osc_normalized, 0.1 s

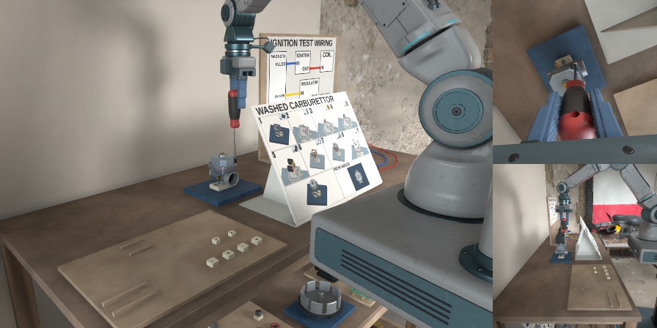R 627 30 255, 0 1 -100, -99 17 0, 31. Base. Camera -223 633 407, 77 -57 -30, -60 -80 0

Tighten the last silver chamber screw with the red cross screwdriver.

[0.005, -0.001, 0.044, -0.004, -0.001, 0.014, 0.61, 0.000, 0.000, 0.000]
